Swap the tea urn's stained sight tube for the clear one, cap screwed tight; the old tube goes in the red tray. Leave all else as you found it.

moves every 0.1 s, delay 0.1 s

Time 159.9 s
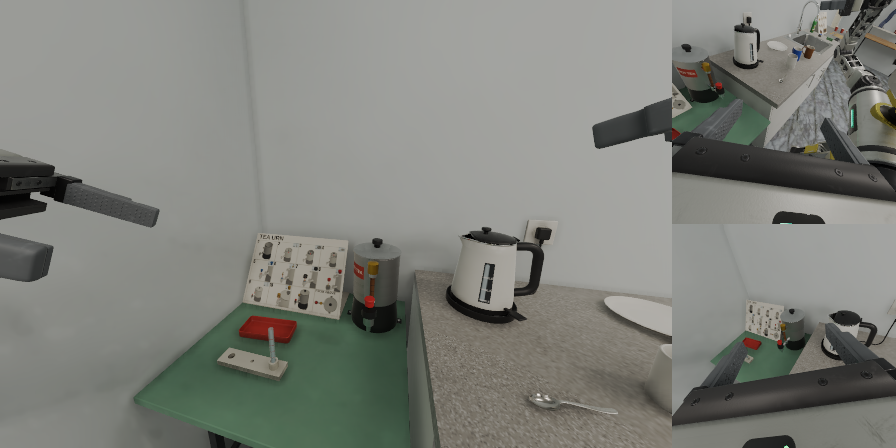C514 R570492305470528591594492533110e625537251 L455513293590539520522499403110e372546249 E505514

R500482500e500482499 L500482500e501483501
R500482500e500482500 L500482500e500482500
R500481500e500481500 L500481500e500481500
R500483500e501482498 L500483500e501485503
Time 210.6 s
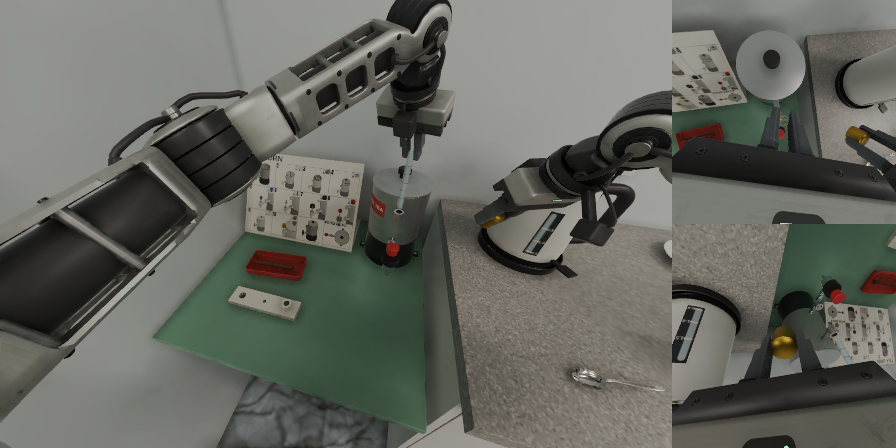C540 R573566333486588545402494482032e624532254 L539546361527589538581500442013e466524307 E505540

hold
L501505501
L501510501
L501512501
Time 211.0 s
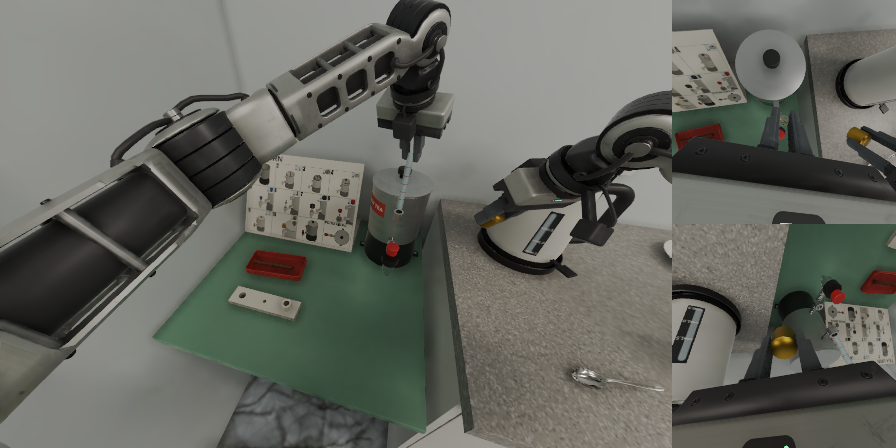C540 R573566333486588545402494482032e624532254 L540549361527589537582500442013e466525307 E505540

L500512501
L500519500
L500529500
L500537501
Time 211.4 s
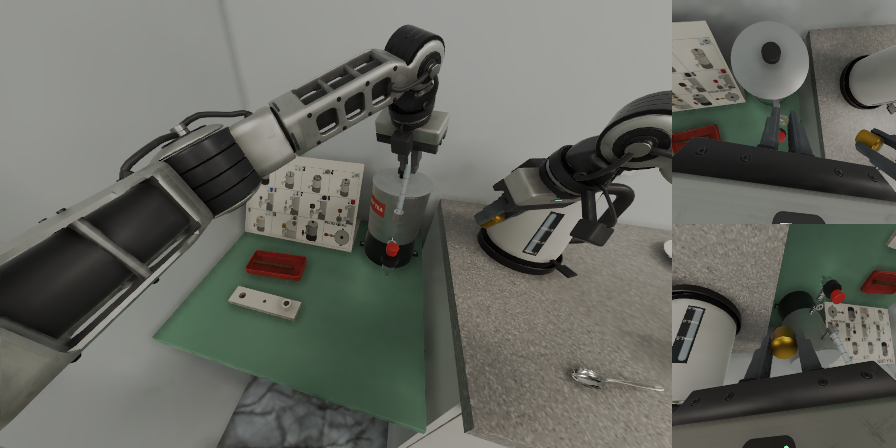C540 R573566333486588545402494482032e624532254 L540555361527589538582500442013e465528307 E505540

L500541500
L500538500
L500533500
L500524500
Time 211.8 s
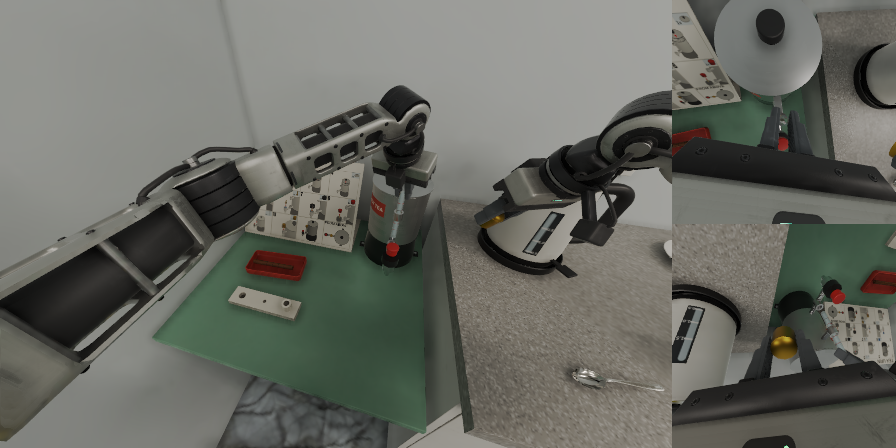C540 R573566333486588545402494482032e624532254 L540573361527589537582500442013e462539308 E505540

L499517500
L500512500
L499511501e502509499
L500507501
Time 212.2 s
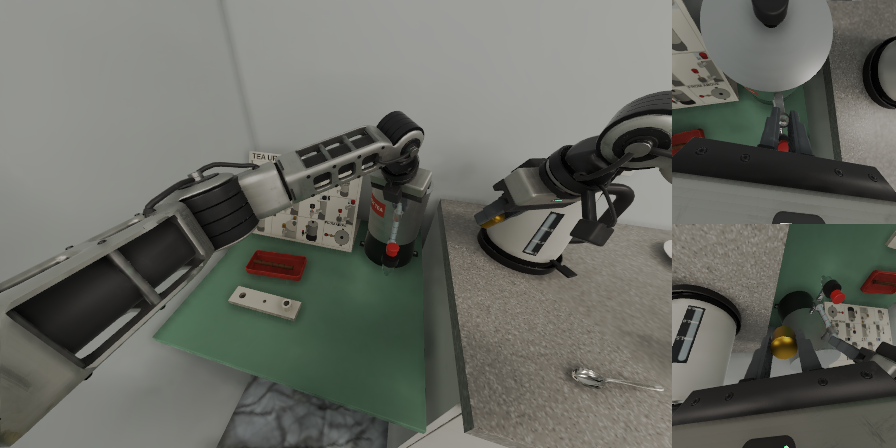C540 R573566333486588545402494482032e624532254 L540579361527589538581500442013e462542308 E505540

hold
hold
L500504501499500501517
hold
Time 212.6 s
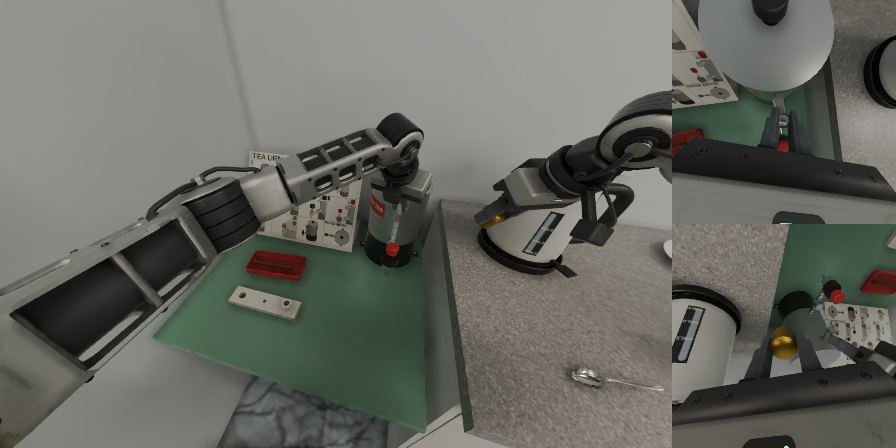C540 R573566333486588545402494482032e624532254 L540580361526589537582500442030e462543307 E505540

L501501500500500500500
hold
L499498499
L496491496
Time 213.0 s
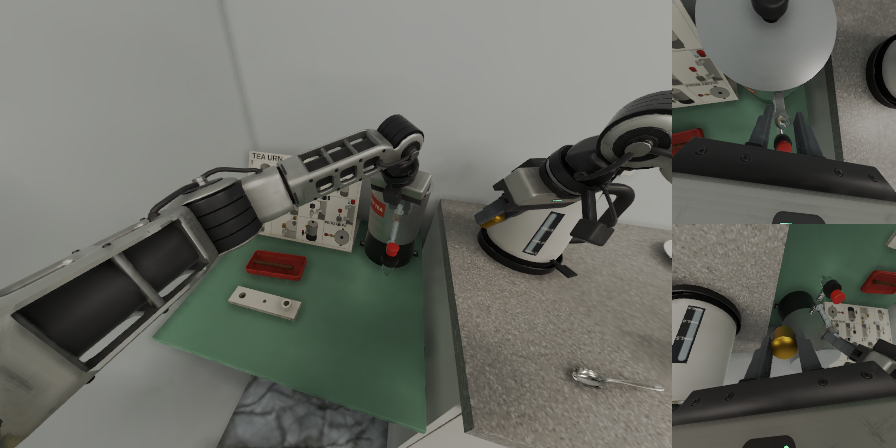C540 R573566333486588545402494482032e624532254 L540580361526589537582500442030e462543307 E505540

L491482492
L478479487501501499500
R499500501 L465482484501502499500
R491500507497499499500 L456488484501502499500
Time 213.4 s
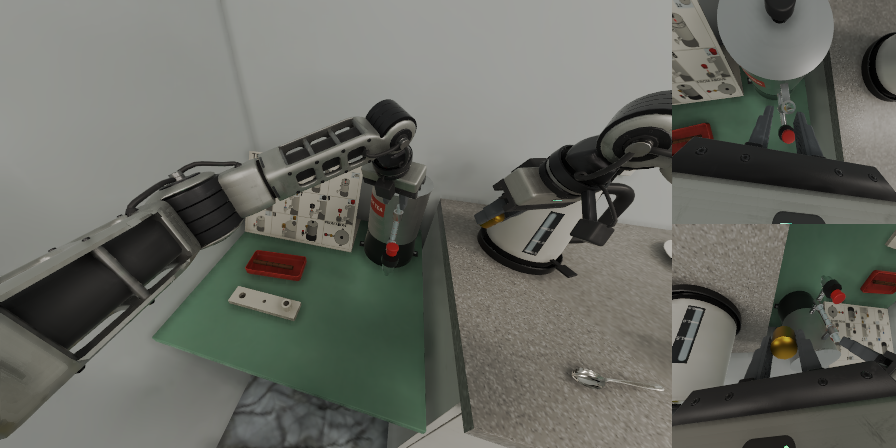C540 R572566334486588545402494482032e624532254 L531572356528588538581500441030e450543309 E505540

R482499513493498497500 L452492484502502498500
R472498521489497495500 L450495484502503498500
R463497528486496494500 L450495483501503499500
R459497530485496494500 L451496483501503499500
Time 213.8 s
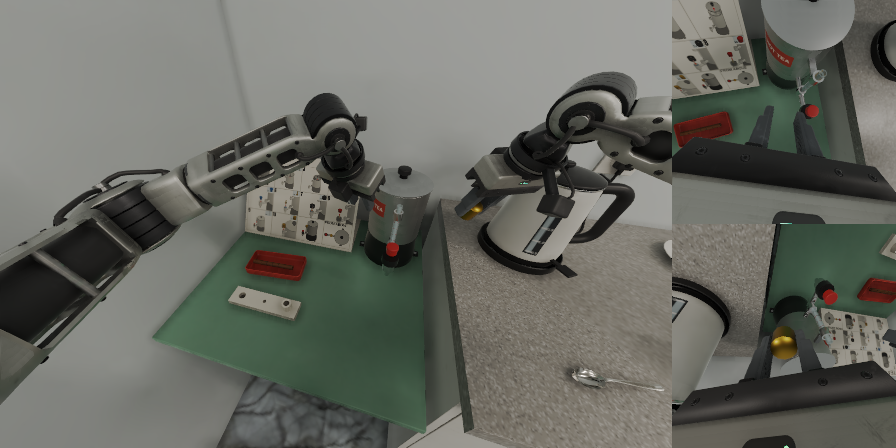C540 R561565342490595530403496478032e613530273 L510569349532586540579500438030e427546307 E505540

R459496530485496494500 L455496485501503499500
R461496529486495494500 L465497488501502499500
R464497527487496494500 L476497492
R472504522490497495500 L487499496500501500500
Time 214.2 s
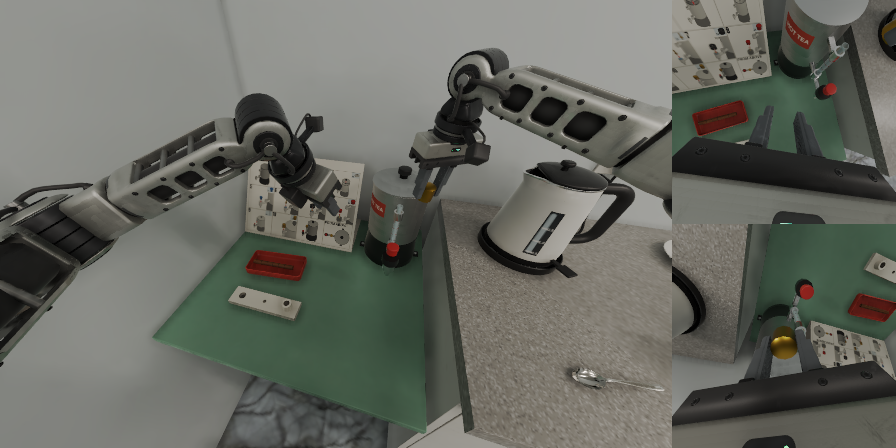C540 R544564355497600507404499472032e586525293 L494567343534585541577500436030e411547301 E505540

R480513515493498497500
R489522509496499499500
R496527504
R500524501 L500500500
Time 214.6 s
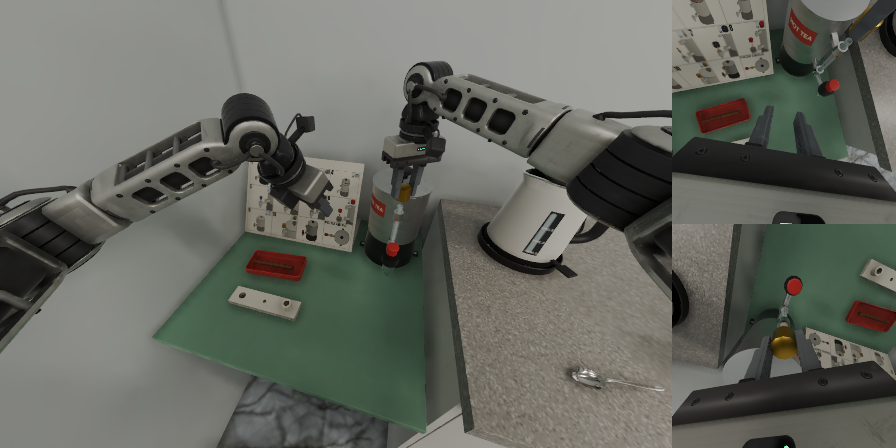C540 R538571359500600499405500470032e574526298 L493567343534585540576500435030e410547300 E505540

R501518500501500500500
R501514500
R500511500
R500506500
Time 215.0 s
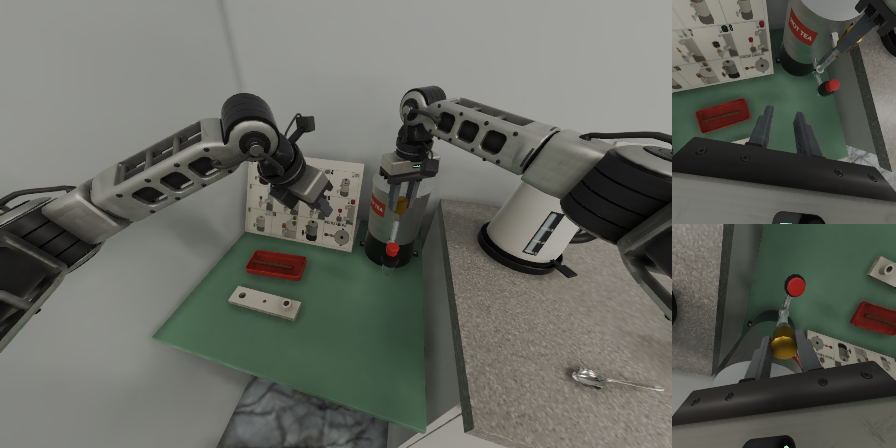C540 R538578359500600500405500470032e575530298 L493567343534585540576500435030e410547300 E505540

hold
hold
R500501500500522500500
R500501500500545500500
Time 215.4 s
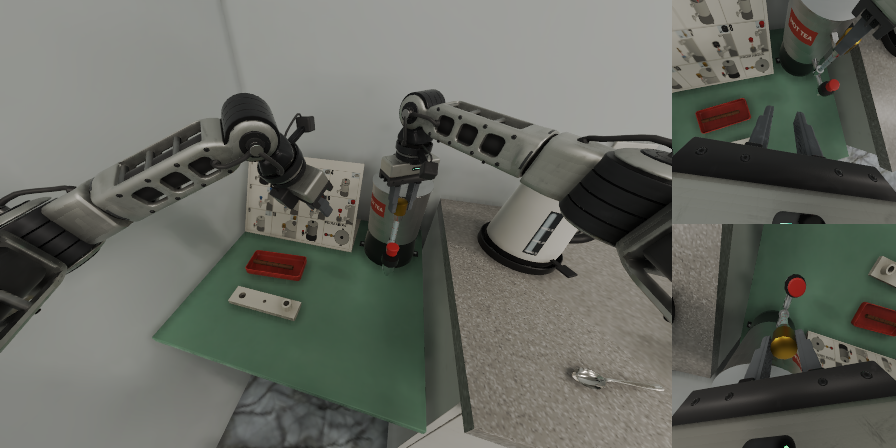C540 R538579359500600500403500474032e576531298 L493567343534585540576500435030e410547300 E505540

R500501500500554500500
R500501500500554500500
R500501500500554500500
R500501500500554500500
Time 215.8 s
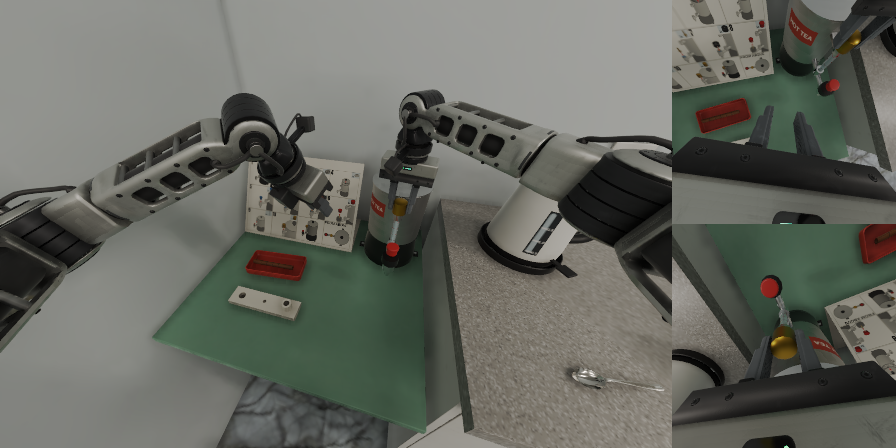C540 R538579359500600500419500559032e575531298 L493567343534585540576500435030e410547300 E505540

R500501500500554500500
R500501500500554500500
R500501500500554500500
R500501500500554500500
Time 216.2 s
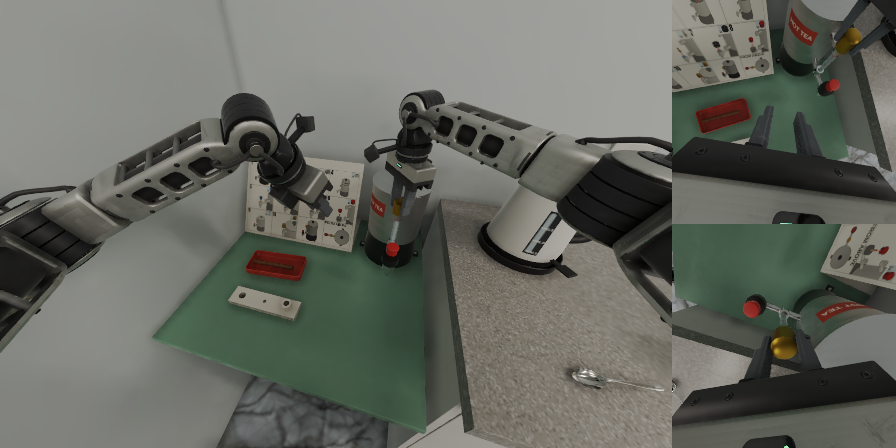C540 R538579359500600500488500599032e575531298 L493567343534585540576500435030e410547300 E505540

R500501500500555500500
R500501500500555500500
R500501500500554500500
R500501500500554500500
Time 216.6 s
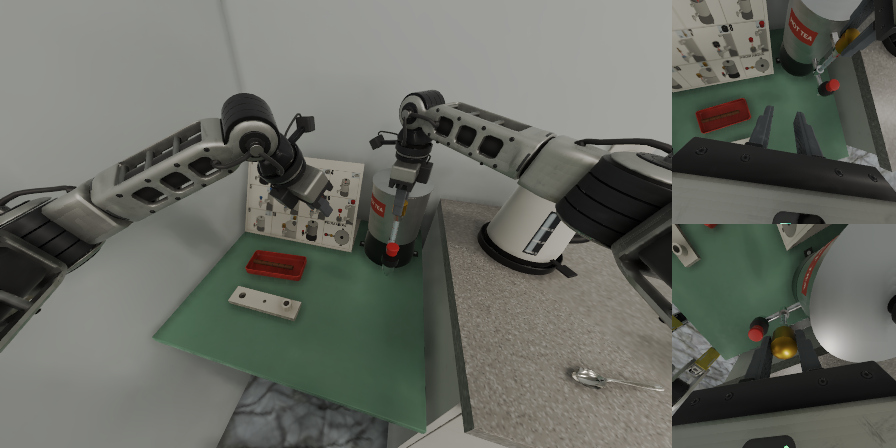C540 R538580359500600500556500583032e575532298 L493567343534585540576500435030e410547300 E505540

R500501500500554500500
R500501500500554500500
R500501500500554500500
R500501500500554500500
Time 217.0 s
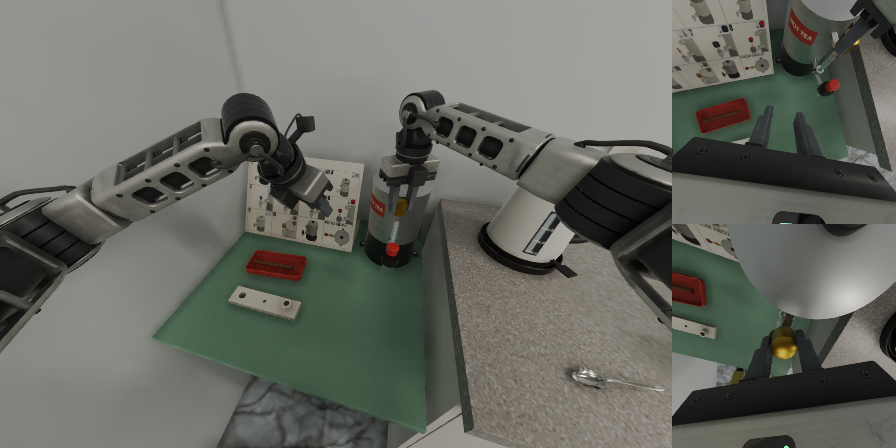C540 R538580359500600500599500517032e575532298 L493567343534585540576500435030e410547300 E505540

R500501500500555500500
R500501500500555500500
R500501500500554500500
R500501500500554500500e500506499
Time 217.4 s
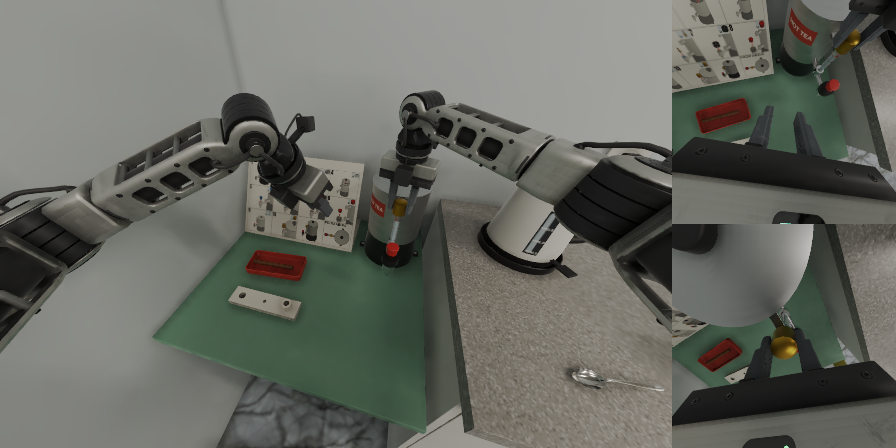C540 R538580359500600500579500439032e575533298 L493567343534585540576500435030e410547300 E505540

R499501500500554500500
R499501500500554500500
R499501500500554500500
R500501500500554500500
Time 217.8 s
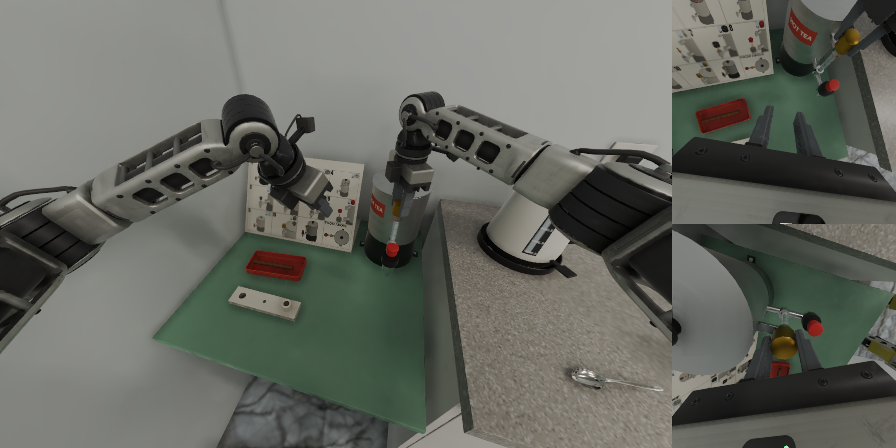C540 R538580359500600500501500400032e575535298 L493568343534585540576500435030e410547300 E505540

R500501500500554500500
R500501500500551500515
R499501500500532500511
R500501500500511500500
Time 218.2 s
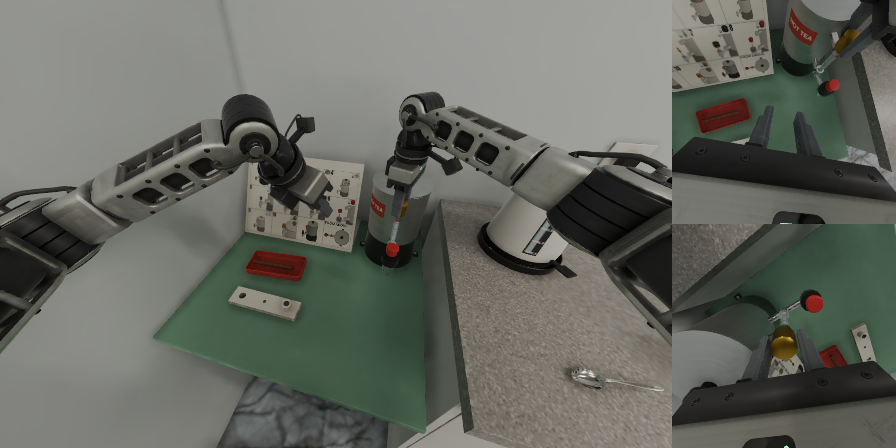C540 R538580359500600500440500420047e575535298 L493568343534585540576500435030e410547300 E505540

R500500501500502500500
R501500500500496500500
R500499500500477500500
R500499500500457500500
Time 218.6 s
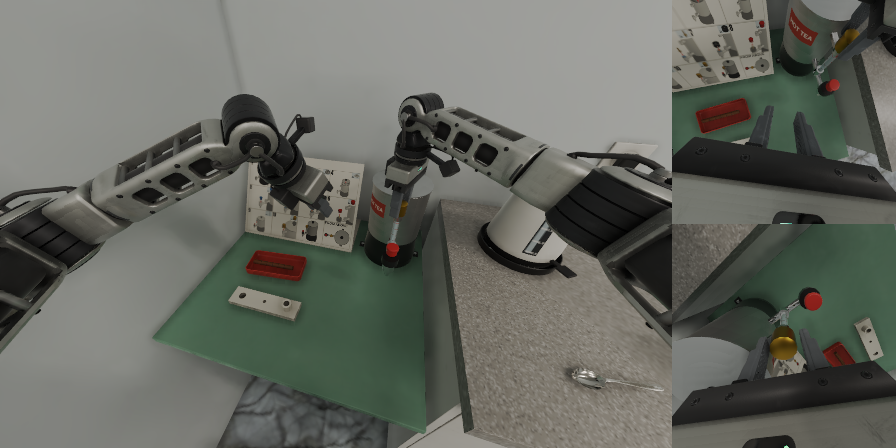C540 R538580359500600500448500414043e575535298 L493568343534585540576500435030e410547300 E505540

R500500500500447500500
R500500500500446500500
R500500500500446500500
R500500500500445500500
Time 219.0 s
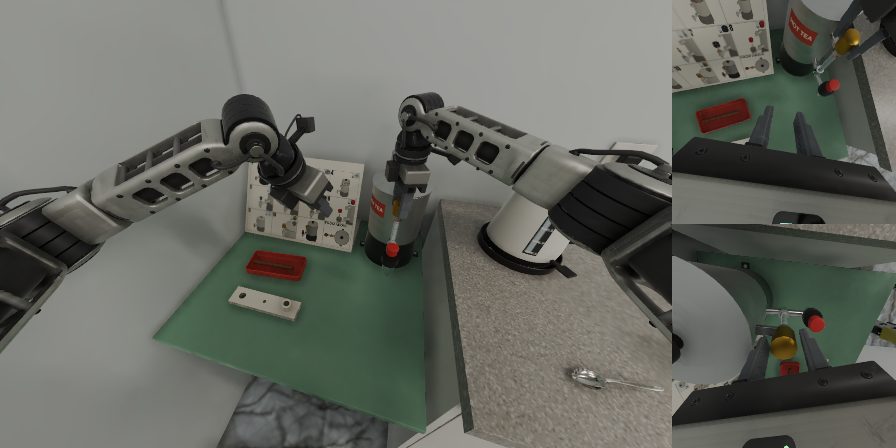C540 R538580359500600500525500403043e575534298 L493568343534585540576500435030e410547300 E505540

R500500500500445500500
R500500500500446500500
R500500500500446500500
R500500501500445500500
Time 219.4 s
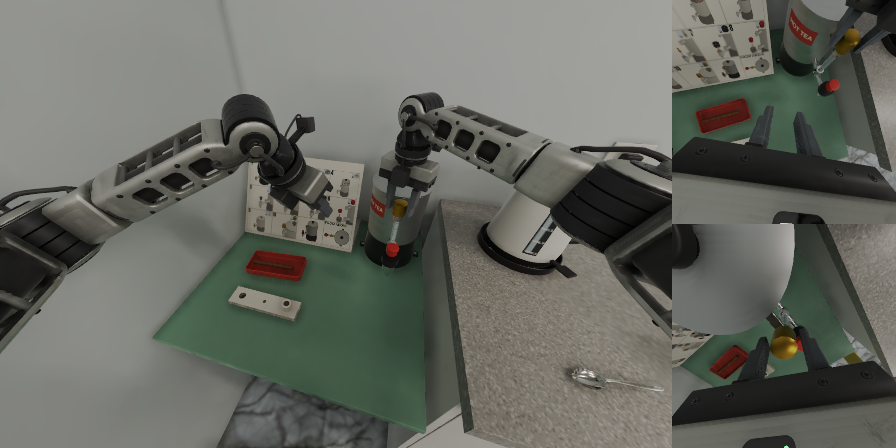C540 R538580359500600500588500453043e575533298 L493568343534585540576500435030e410547300 E505540

R500500501500445500500
R500500500500445500500
R500500499500446500500
R500500500500446500500
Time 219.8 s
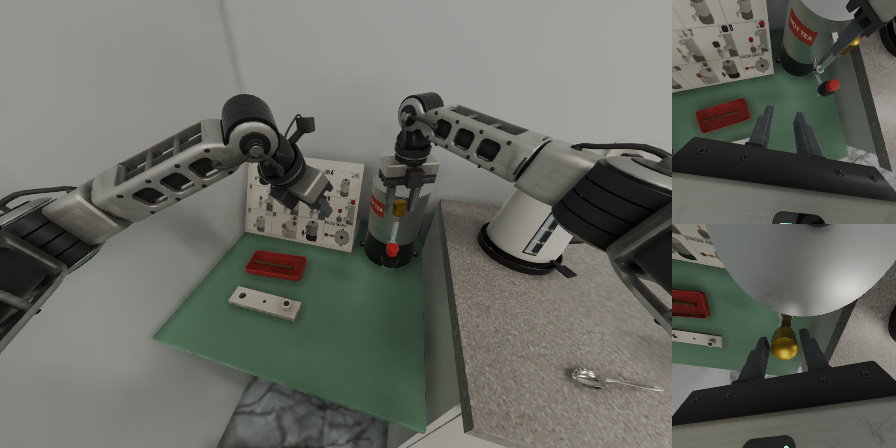C540 R538580359500600500595500532043e575533298 L493568343534585540576500435030e410547300 E505540

R500500500500445500500
R500500500500445500500
R500500500500446500500
R500500500500446500500
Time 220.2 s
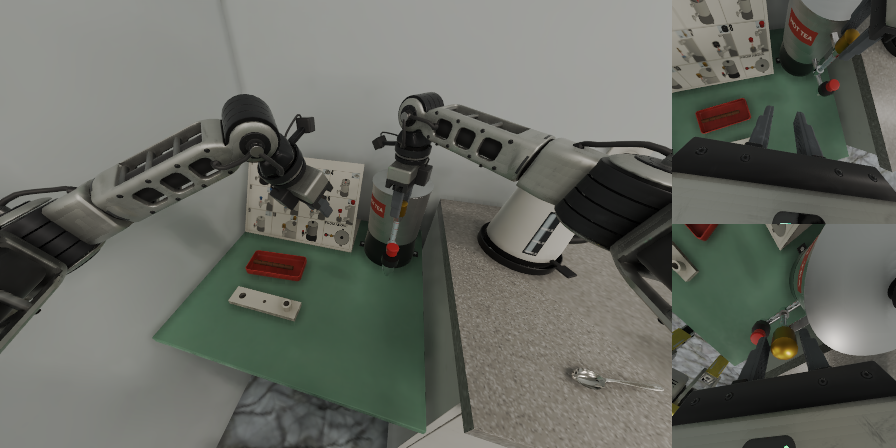C540 R538580359500600500550500587043e575532298 L493568343534585540576500435030e410547300 E505540

R500500500500445500500
R500500500500445500500
R500500500499446500500
R500500500499446500500
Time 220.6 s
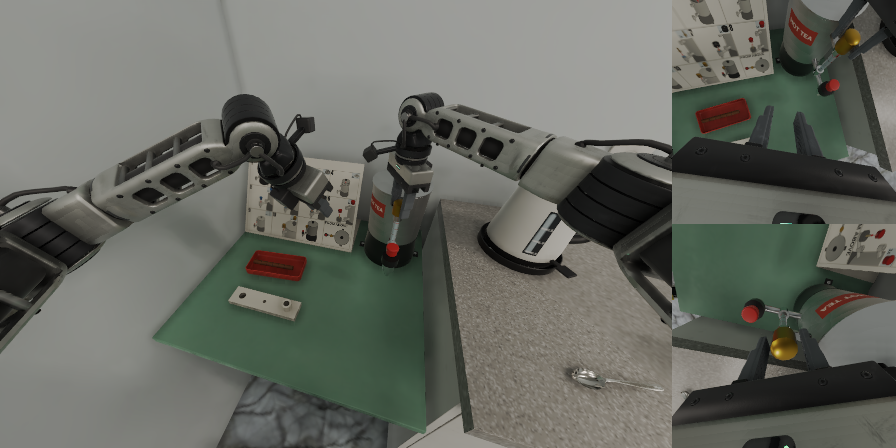C540 R538580359500600500471500596043e576532298 L493568343534585540576500435030e410547300 E505540

R500500500500445500500
R500500500500445500500
R500500500500446500500
R500500500500446500500
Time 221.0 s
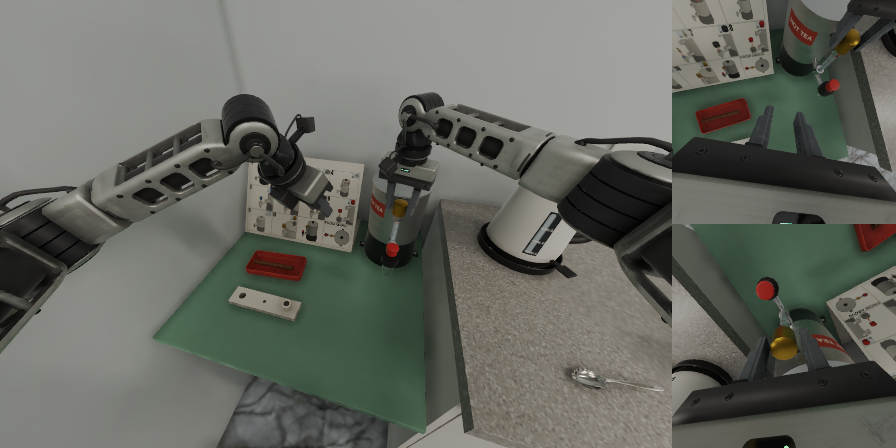C540 R538580359500600500410500544043e575531298 L493568343534585540576500435030e410547300 E505540

R500500500500445500500
R500500500500449500500
R500500500500468500500
hold
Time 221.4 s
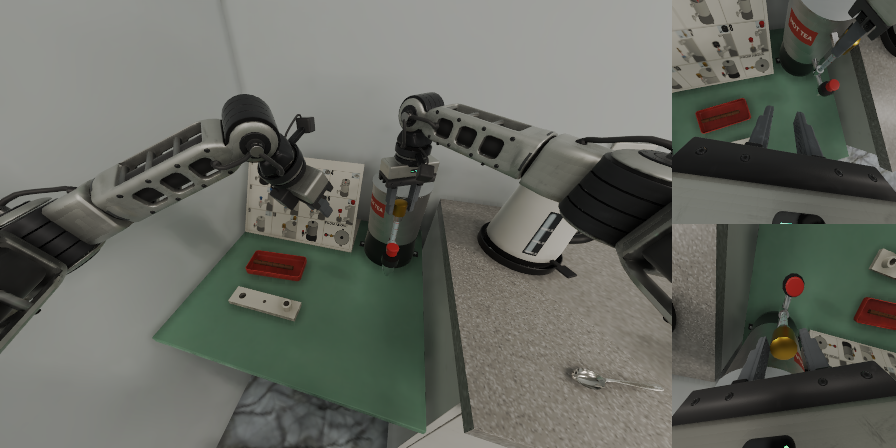C540 R538580359500600500405500470043e576531298 L493568343534585540576500435030e410547300 E505540

hold
R500500500500500500460
R500500500500500500460
R500500500500500500465
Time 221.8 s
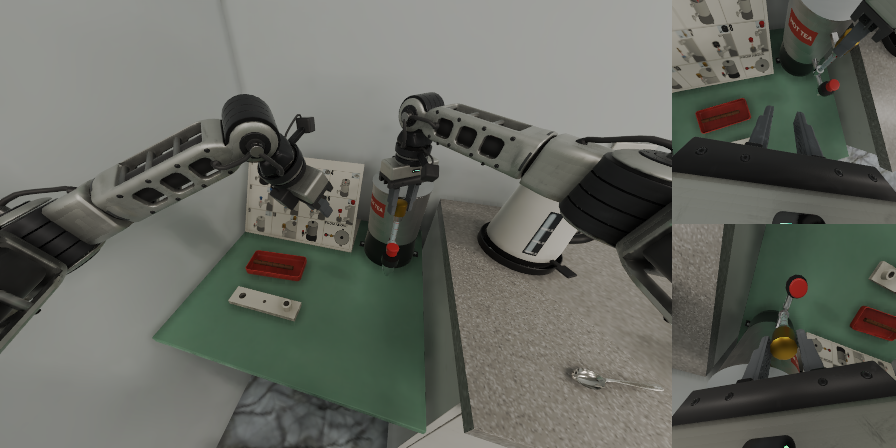C540 R538580359500600500406500466032e576531298 L493568343534585540576500435030e410547300 E505540

hold
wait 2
R500500500500523500500
R500500500500546500500
R500500500500554500500
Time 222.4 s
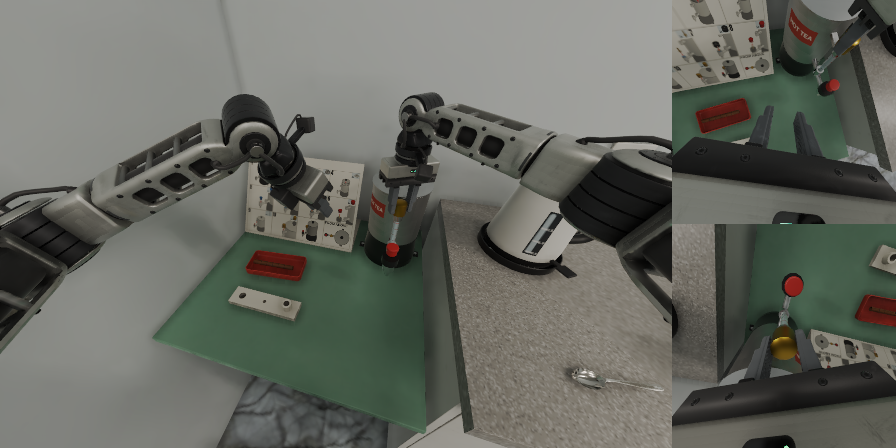C540 R538580359500600500400500499032e576531298 L493568343534585540576500435030e410547300 E505540

R500500500500554500500
R500500500500555500500
R500500500500555500500
R500500500500555500500
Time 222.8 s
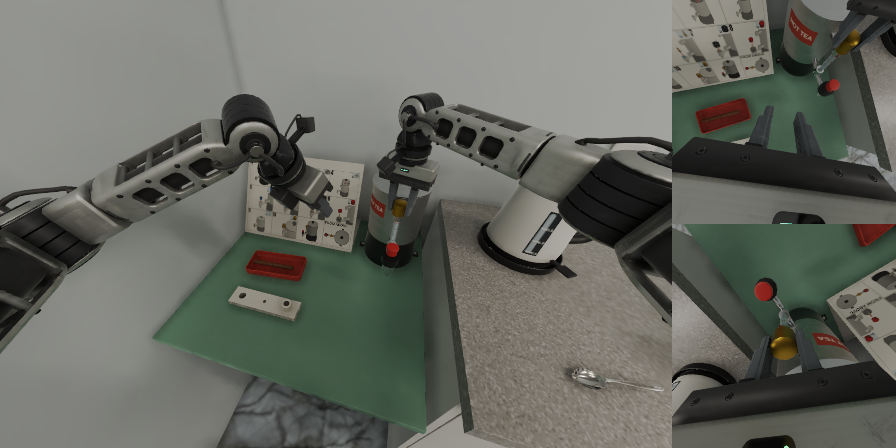C540 R538581359500600500431500572032e575531298 L493568343534585540576500435030e410547300 E505540

R500500500500555500500
R500500500500554500500
R500500500500554500500
R500500500500555500500e499505500 Le499500500
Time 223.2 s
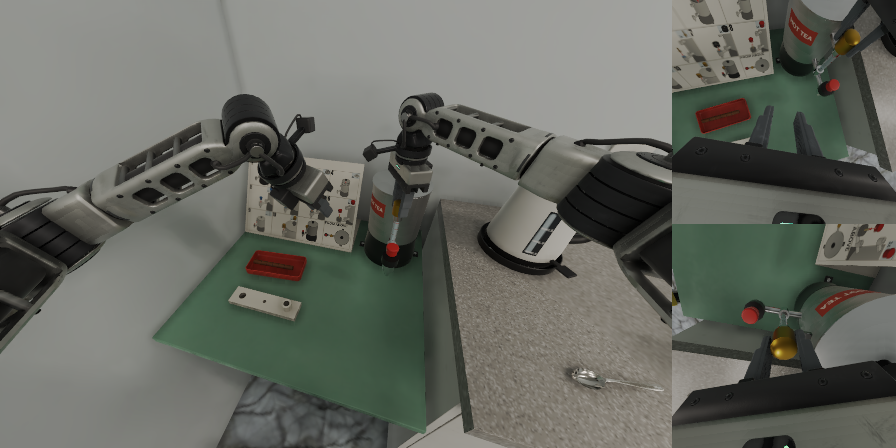C540 R538581359500600500495500600032e575531298 L493568343534585540576500435030e410547300 E505540

R500500500500555500500
R500500500500555500500
R500500500500555500500
R500500500500554500500
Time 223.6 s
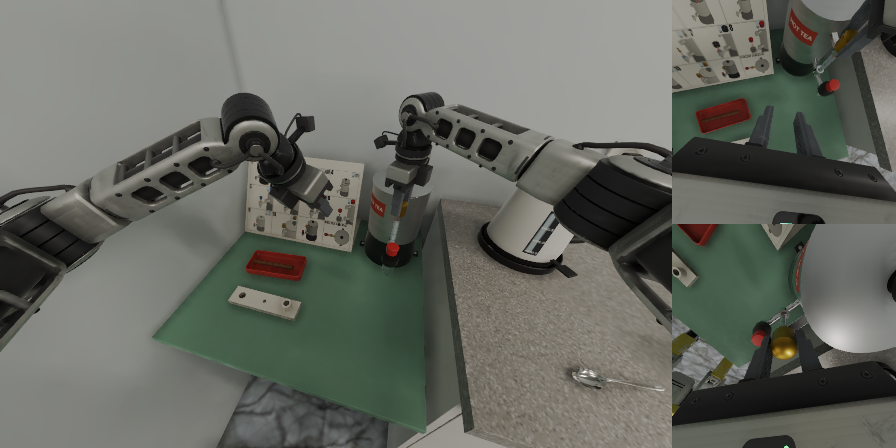C540 R538580359500600500577500563032e575533298 L493567343534585540576500435030e410547300 E505540

R500500500500554500500
R500500500500555500500
R500500500500555500500
R500500500500555500500
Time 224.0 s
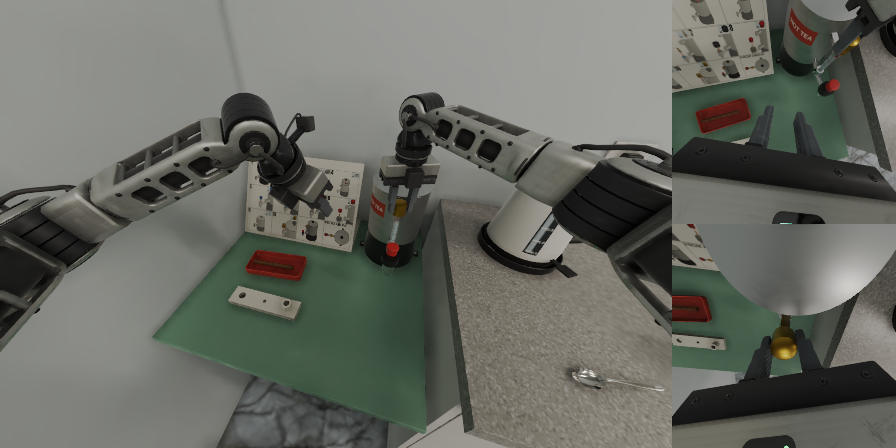C540 R538580359500600500600500497032e575533298 L493567343534585540576500435030e410547300 E505540

R500500500500555500500
R500500500500554500500
R500500500500554500500
R500500500500555500500
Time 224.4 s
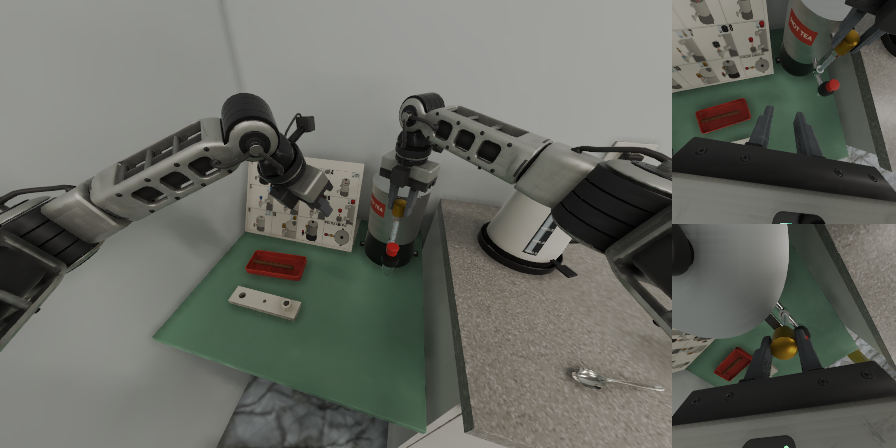C540 R538581359500600500566500425032e575534298 L493567343534585540576500435030e410547300 E505540

R500500500500555500500
R500500500500555500500
R500500500500555500500
R500500500500554500500
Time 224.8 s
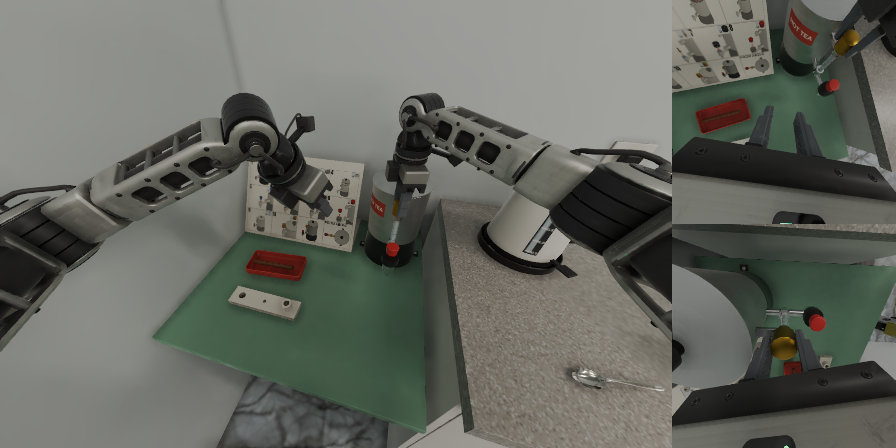C540 R538581359500600500490500401032e575534298 L493567343534585540576500435030e410547300 E505540

R500500500500550500515
R500500500500532500510
R500500500500512500500
hold
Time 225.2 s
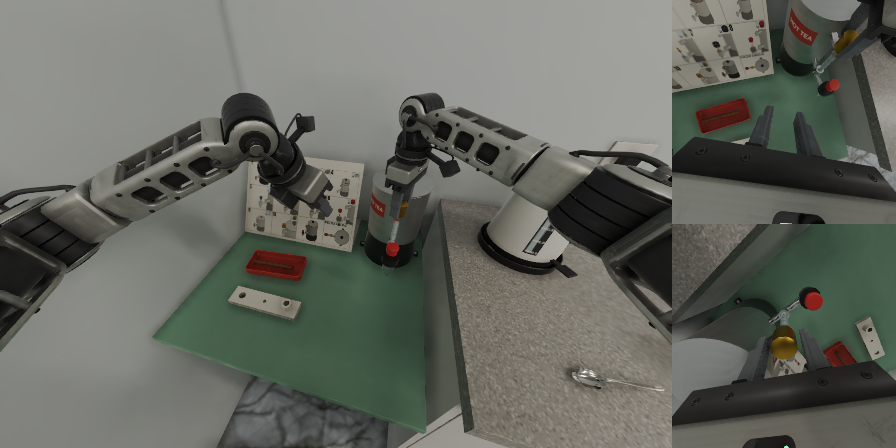C540 R538581359500600500436500423042e575535298 L493567343534585540576500435030e410547300 E505540

R500500500500496500500
R500500500500477500500
R500500500500457500500
R500500500500447500500
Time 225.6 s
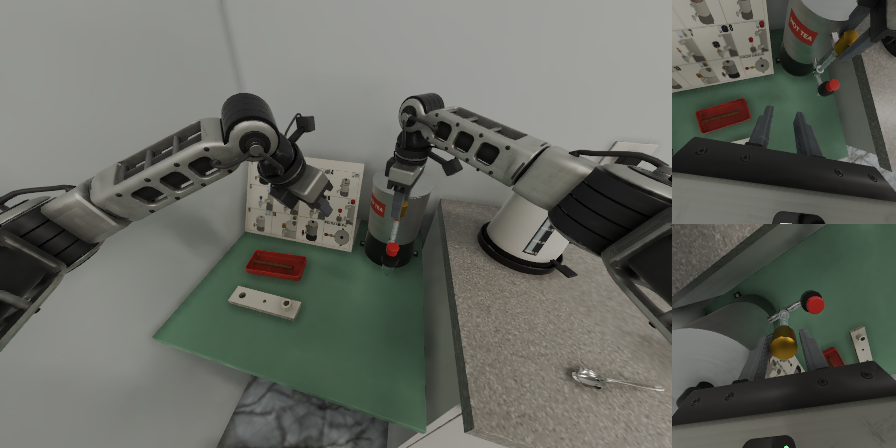C540 R538581359500600500456500410042e575535298 L493567343534585540576500435030e410547300 E505540

R500500500500445500500
R500500500500445500500
R500500500500446500500
R500500500500446500500
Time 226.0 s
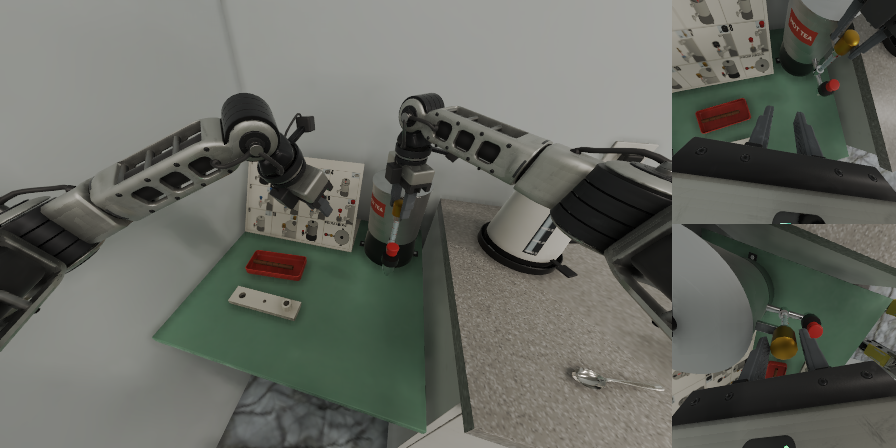C540 R538581359500600500535500406042e575534298 L493567343534585540576500435030e410547300 E505540

R500500500500445500500
R500500500500445500500
R500500500500446500500
R500500500500446500500
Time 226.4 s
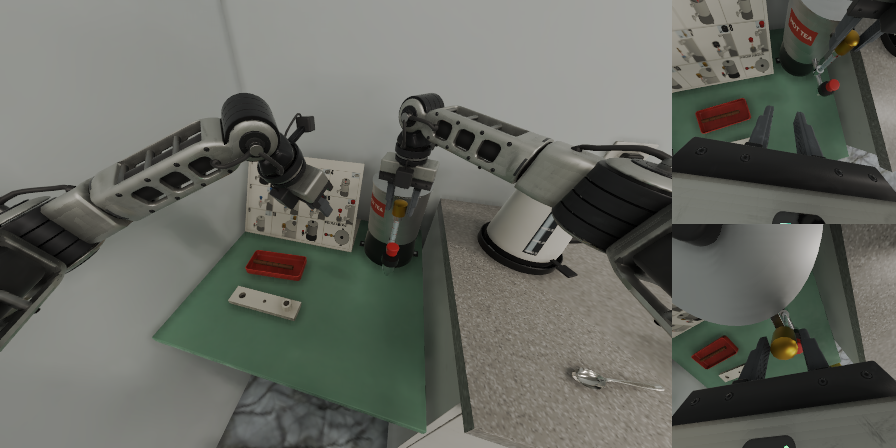C540 R538581359500600500592500462042e575533298 L493567343534585540576500435030e410547300 E505540

R500500500500445500500
R500500500500445500500
R500500500500446500500
R500500500500446500500
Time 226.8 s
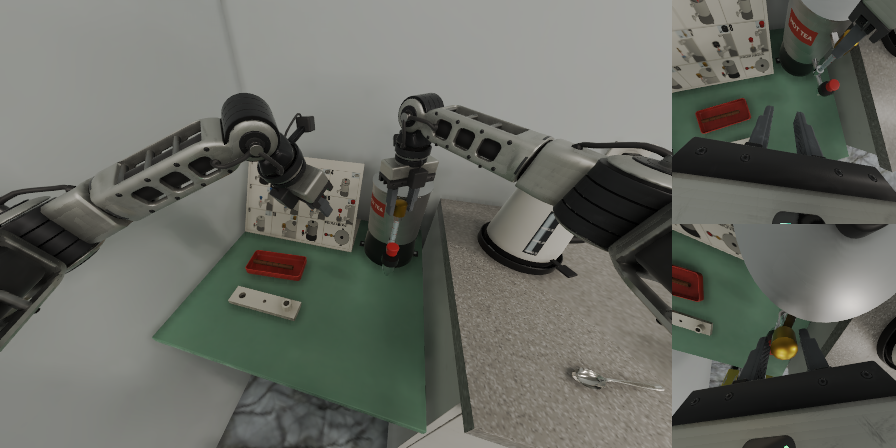C540 R538581359500600500591500542042e575532298 L493567343534585540576500435030e410547300 E505540

R500500500500445500500
R500500500500445501500
R500500500500446501500
R500500500500446500500
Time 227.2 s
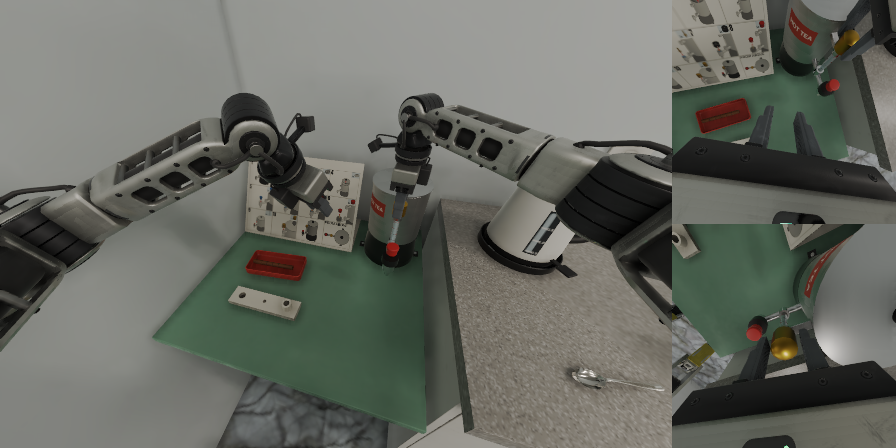C540 R538581359500600500532500595042e575532298 L493567343534585540576500435030e410547300 E505540

R500500500500445500500
R500500500500445500500
R500500501500446500500
R500500500500446500500
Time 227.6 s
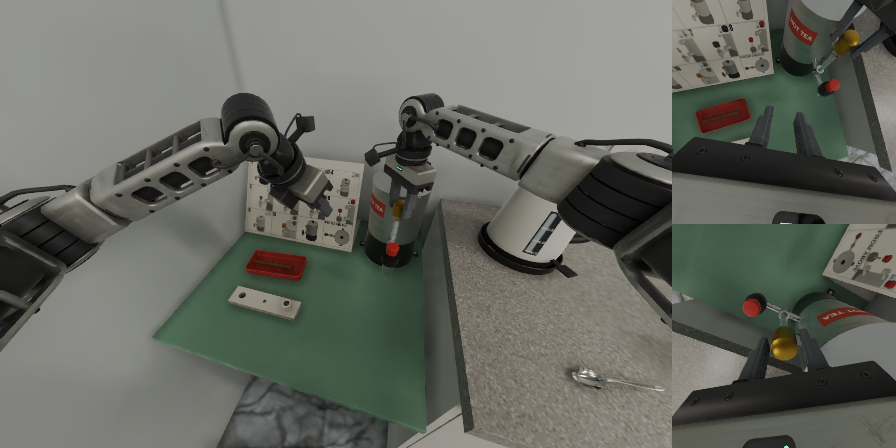C540 R538581359500600500444500583042e575531298 L493567343534585540576500435030e410547300 E505540

R500500500500445500500
R500499500500445500500
R500499500500446500500
R500500500500446500500
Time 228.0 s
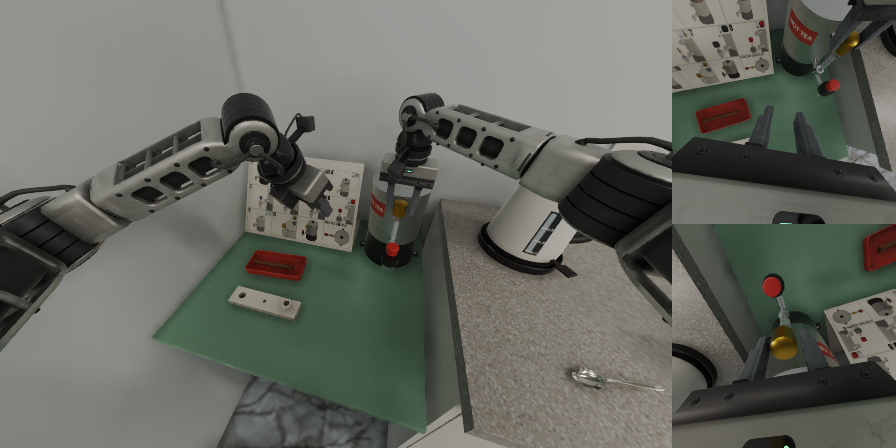C540 R538581359500600500401500515042e575531298 L493567343534585540576500435030e410547300 E505540

R500501500500449500500
R500500500500468500500
hold
R500500500
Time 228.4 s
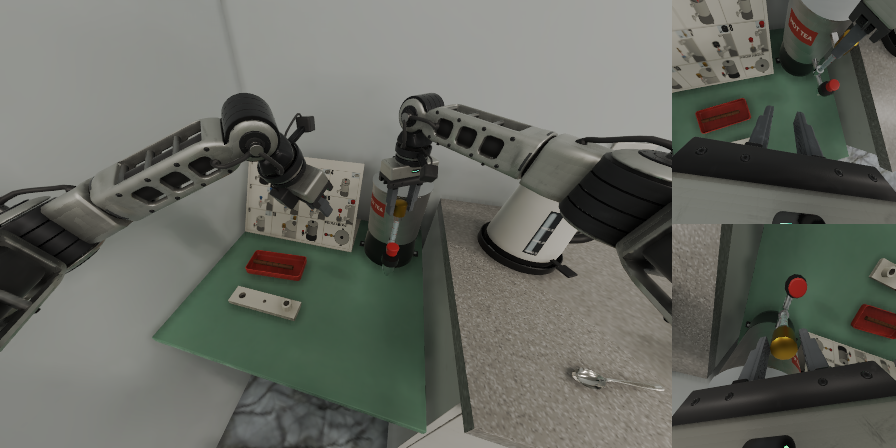C540 R538581359500600500406500467042e576531298 L493567343534585540576500435030e410547300 E505540

R500500500500500500460
R500500500500500500460
R500500500500500500462
hold
